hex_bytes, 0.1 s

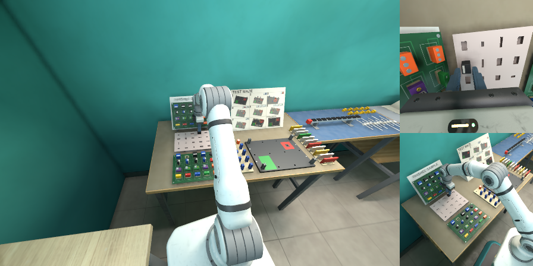R -5 608 729, 0 100 0, 11 0 -99, 26. Camera 1470, 0 67 75, 100 0 0

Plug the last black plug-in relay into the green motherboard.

8027F9803800800800C40
